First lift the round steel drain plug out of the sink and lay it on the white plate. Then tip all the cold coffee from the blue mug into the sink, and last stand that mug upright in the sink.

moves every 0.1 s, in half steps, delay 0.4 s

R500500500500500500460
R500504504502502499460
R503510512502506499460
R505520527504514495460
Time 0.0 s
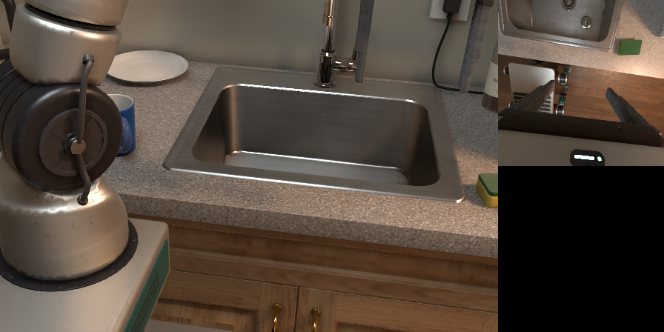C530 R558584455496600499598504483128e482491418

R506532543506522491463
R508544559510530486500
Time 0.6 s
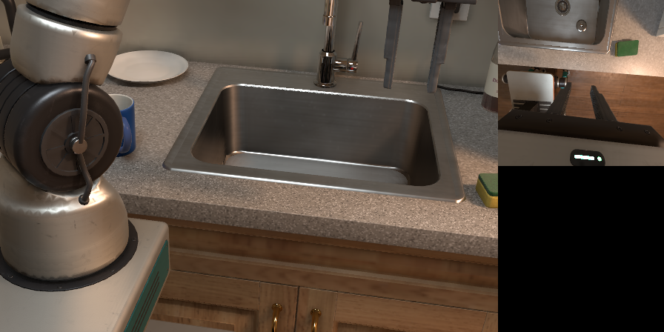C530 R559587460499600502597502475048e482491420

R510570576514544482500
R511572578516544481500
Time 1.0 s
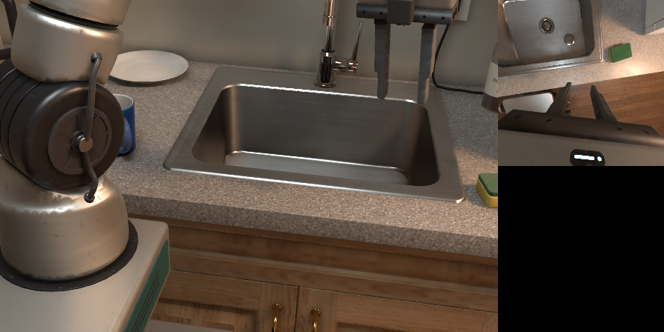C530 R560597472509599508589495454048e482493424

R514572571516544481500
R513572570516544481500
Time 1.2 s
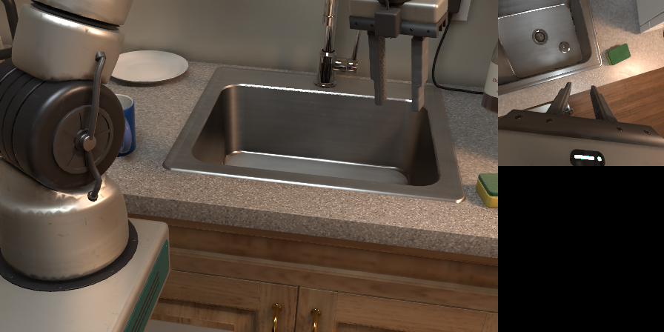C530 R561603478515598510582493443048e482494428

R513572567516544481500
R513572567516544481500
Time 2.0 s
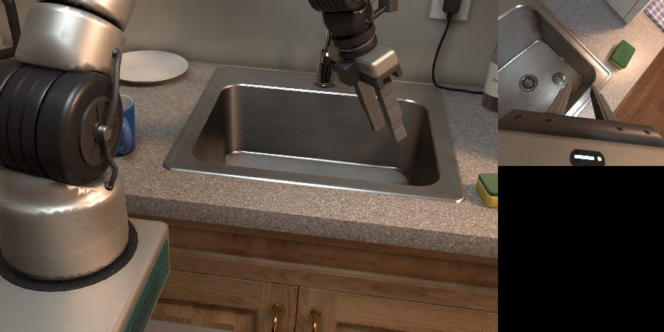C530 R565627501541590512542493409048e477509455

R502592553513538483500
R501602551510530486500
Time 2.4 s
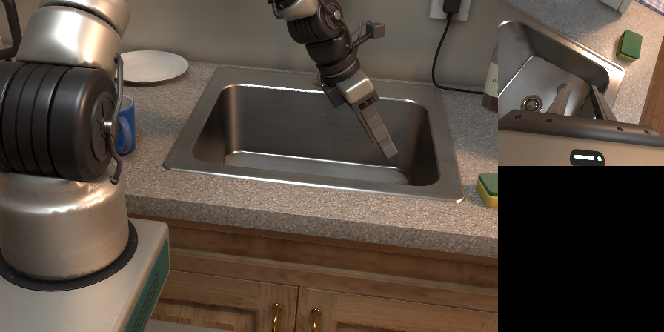C530 R566641511552585508518498402048e469526472

R500606538
R499590529
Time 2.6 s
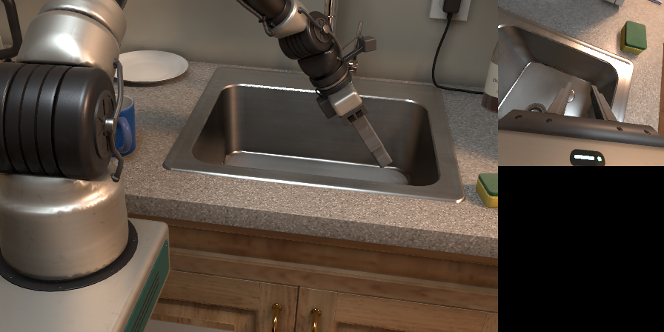C530 R566648516557582504507501400048e465537479

R500570519
R501546509
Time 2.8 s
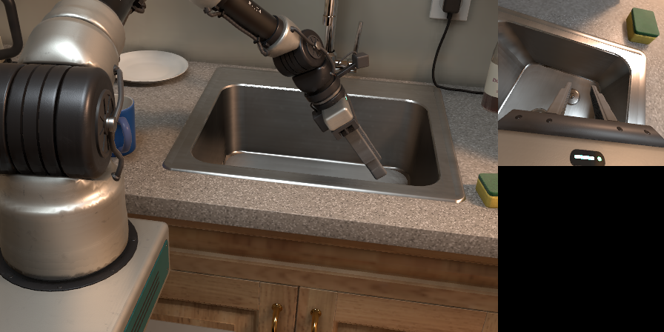C530 R566657520559580502501502400048e463549484

R500524504
hold
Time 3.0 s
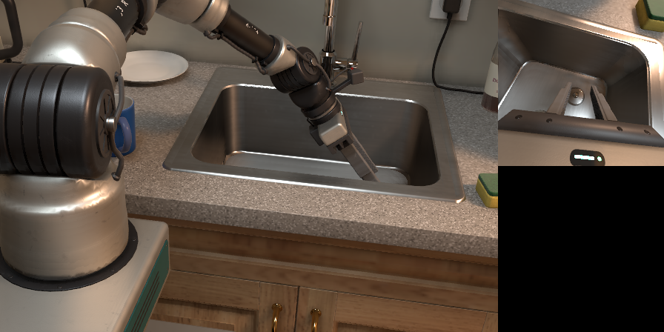C530 R566666523560580501499503400048e463559486

hold
hold
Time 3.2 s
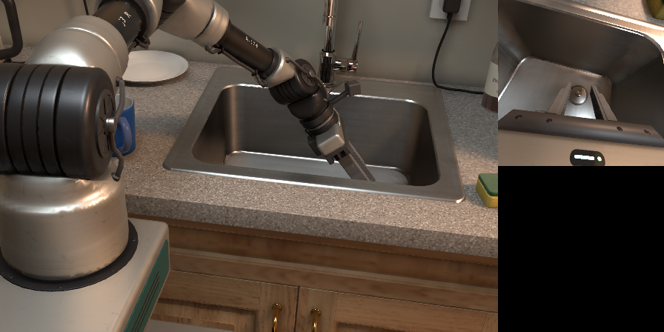C530 R566672524560580501498503400048e464566487

hold
hold
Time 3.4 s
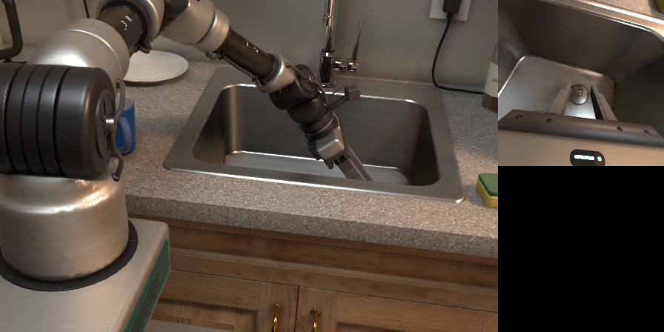C530 R566673525560580501499503400048e464568487

hold
hold
hold
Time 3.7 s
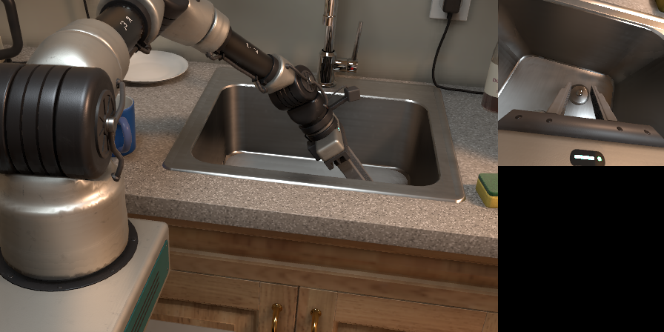C530 R566674525560580502499503400048e464568487

R500514500
R500530500
R500548500
R499556503
R501550502
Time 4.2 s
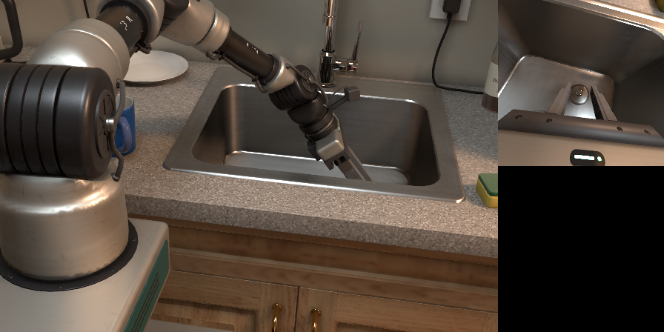C530 R566674525560580502499503400048e464568487

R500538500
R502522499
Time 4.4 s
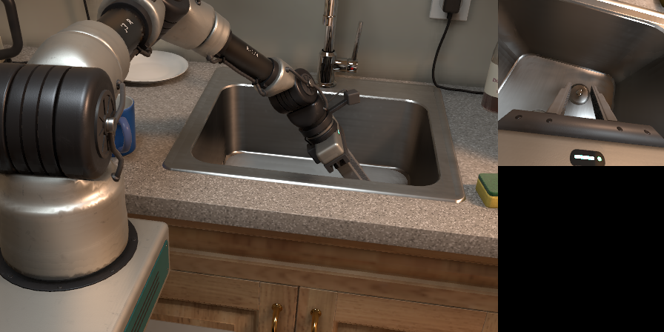C530 R566676525560580502499503400048e464570487

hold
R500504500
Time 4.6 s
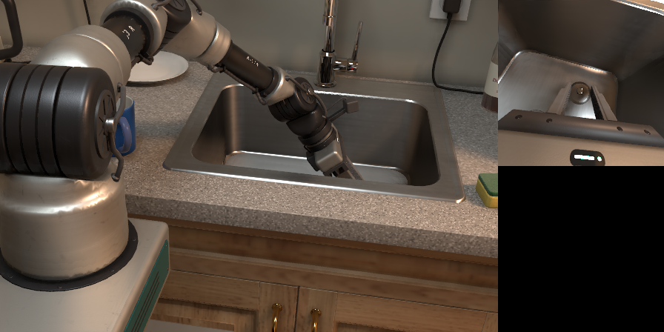C530 R566681525560580502499503400048e465573487

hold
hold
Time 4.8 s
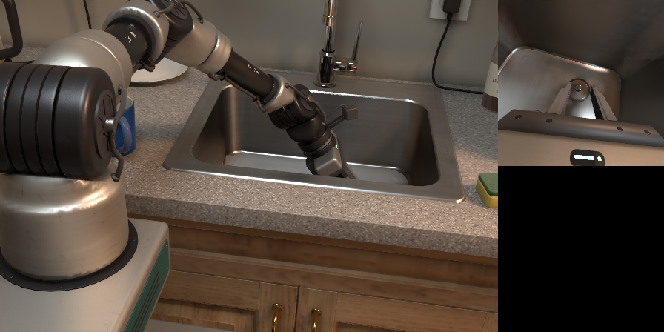C530 R566684525560580501499503400048e466577487

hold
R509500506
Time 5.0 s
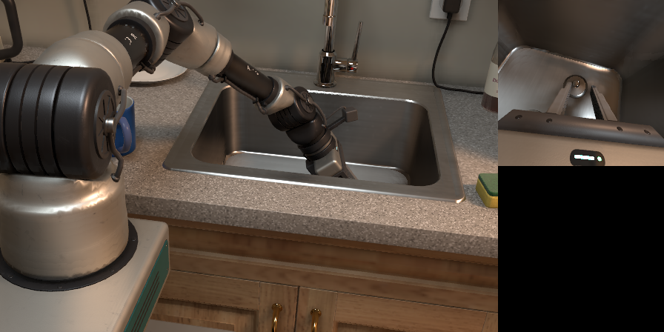C530 R566684525560580502499503400048e466578486

R517498516
R523500521
R522502524
R513502518
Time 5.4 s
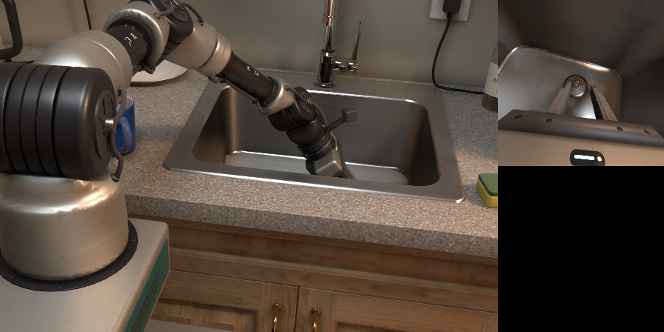C530 R566684525561580502499503400048e466578486

hold
hold
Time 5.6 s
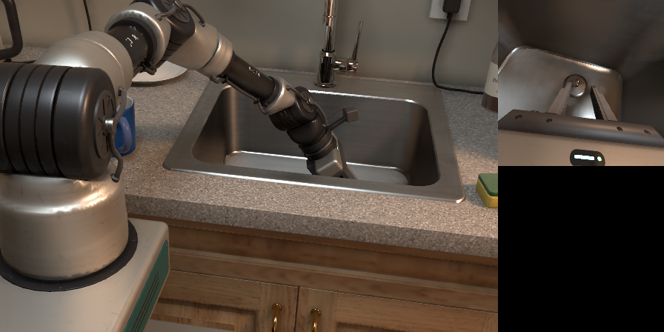C530 R567684526560580502499503400048e467578486

R501500502
hold
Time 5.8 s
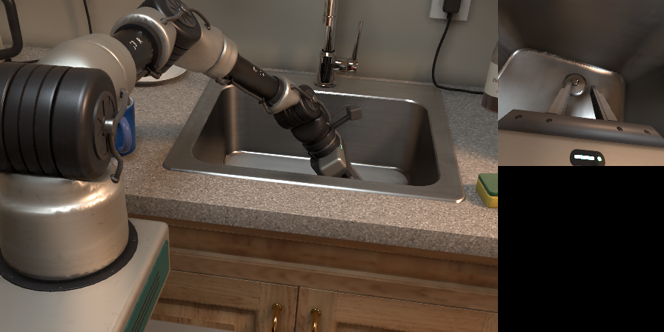C530 R569685528560580501499503400048e469580486

hold
R512500511
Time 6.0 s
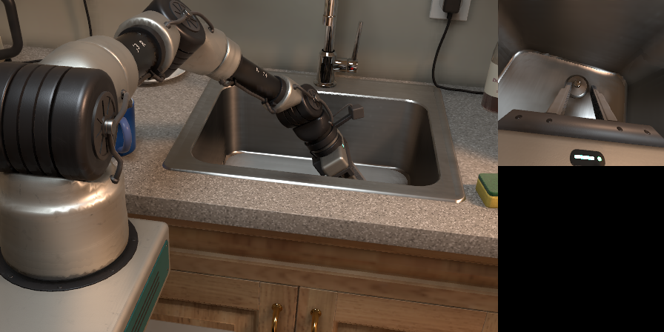C530 R570685529560580502499503400048e471581485

R523498518
R523498518
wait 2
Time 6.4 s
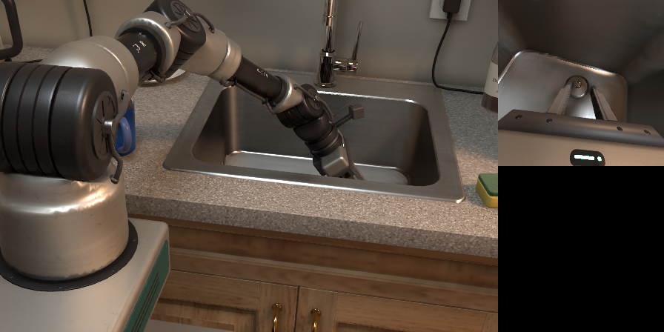C530 R570685529560580502499503400048e471581485

hold
hold
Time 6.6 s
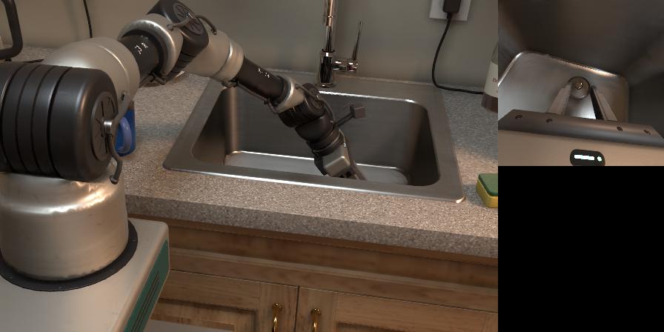C530 R572685530560580502499503400048e472583485

R500500500502500499460
R500500500500500500460
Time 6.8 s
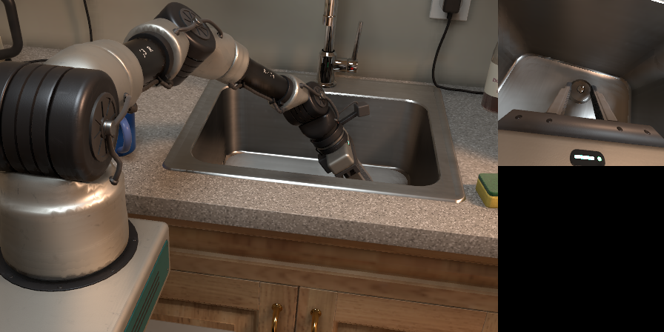C530 R573684531560580502499503400048e474584484

R501498502500500500460
R501498502500500500473
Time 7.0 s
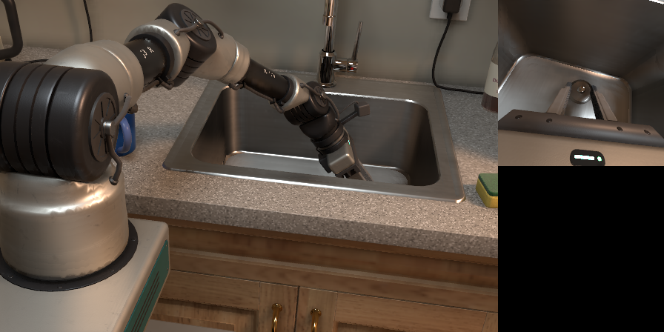C530 R573684532560580502499503400048e475584484

R500500500
hold
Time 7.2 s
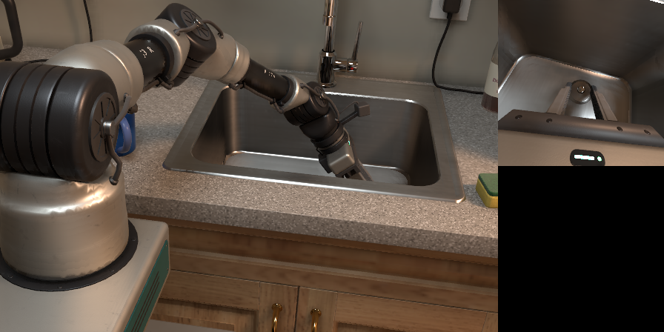C530 R573685531561580502499503400038e475584484

hold
R498494501
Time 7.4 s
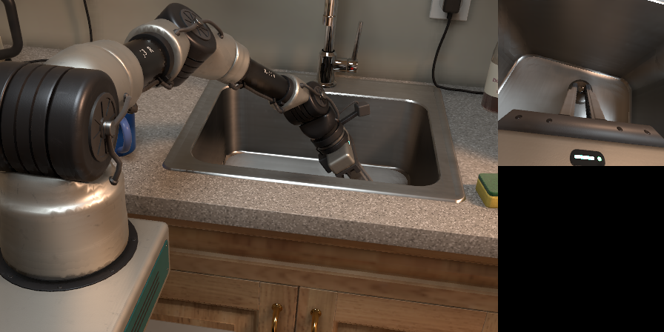C530 R573684532560580502499503400019e475584484

R497484502
R485466507
R473448514
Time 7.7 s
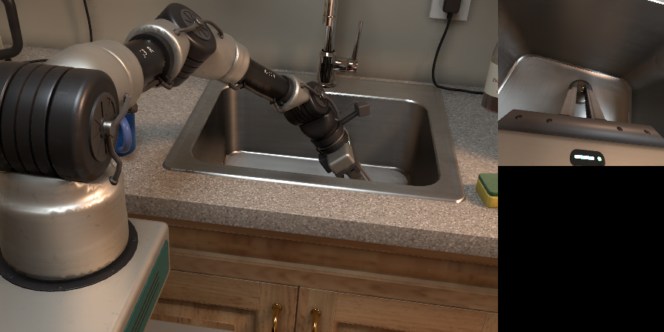C530 R573684532561580502499503400019e475584484

R451428528500496500500
R434416538500492500500
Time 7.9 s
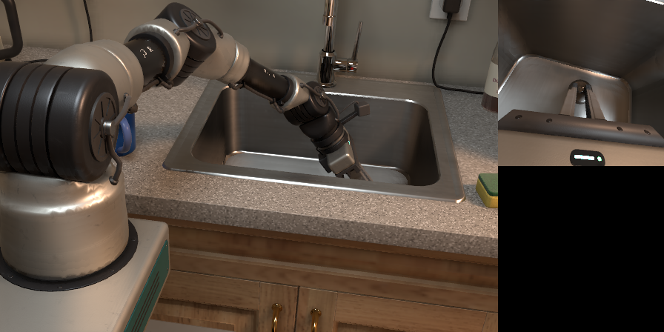C530 R573684532561580502499503400019e475584484

R418412551500484500500
R409416559498474501500
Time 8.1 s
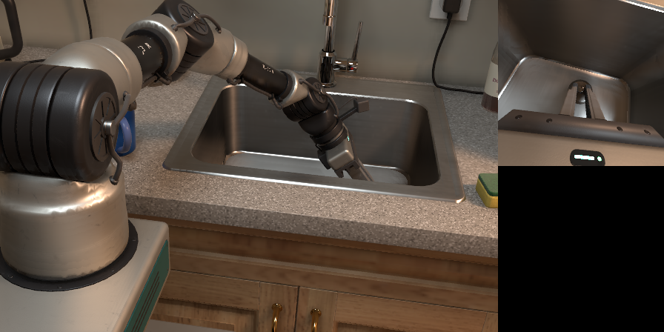C530 R572681532561580502499504400019e474582485

R402420566498466501500
R396426567498458501500
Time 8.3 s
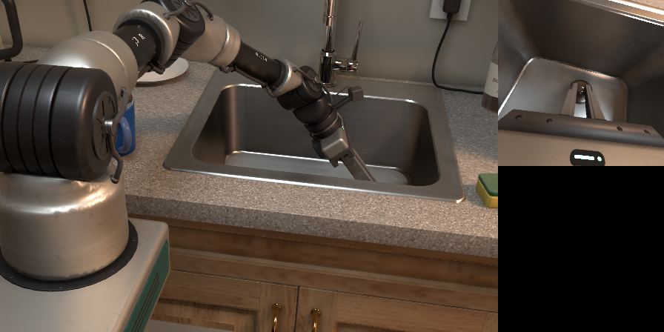C530 R568675534561580503500504400019e470577486

R392430572500454500500
R391436575500452500500
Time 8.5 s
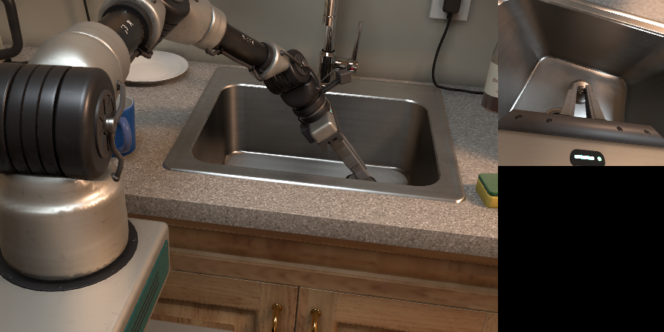C530 R562668539560579506505504400019e465571487

R388438577500452500500
R385440576500452500500
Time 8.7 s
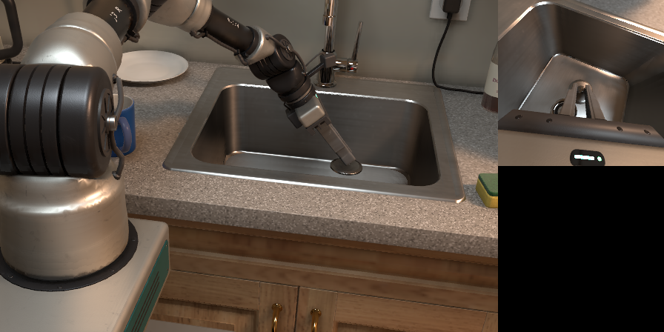C530 R554662544559580512515504401019e459563487

R382442576500452500500
R381444574500452500500
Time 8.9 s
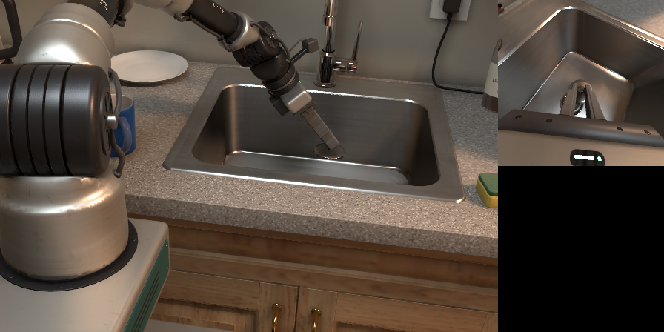C530 R545656549557580520528504404019e454556486

R379448575500452500500
R379450575500452500500
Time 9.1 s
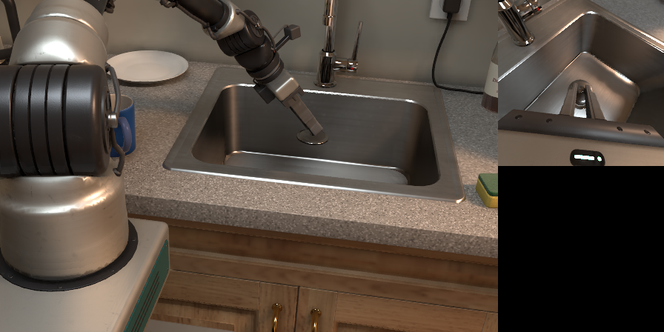C530 R536651556554580527541503409019e450550485

R376452577500452500500
R377454579500452500500
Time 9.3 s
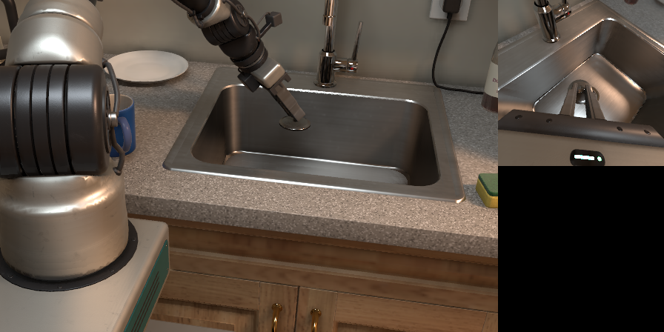C530 R527646561550580534553503415019e447544483

R375456580500452500500
R376458577501452502500
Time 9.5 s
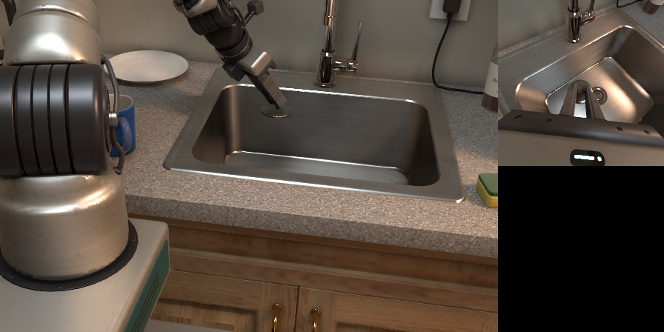C530 R518642567545580540564503423019e445539481

R374460578501452502500
R374466578501452502500
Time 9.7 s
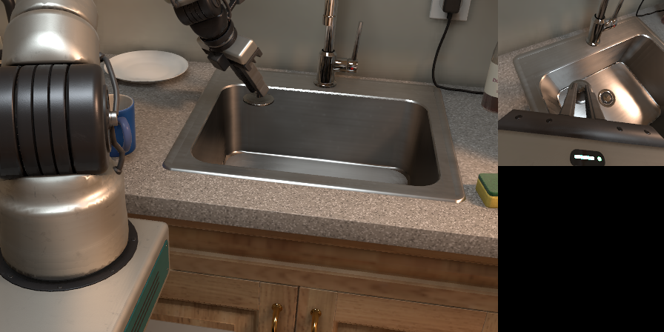C530 R508638574539580546573503432019e444536479

R372470578500452500500
R369476574500450500500
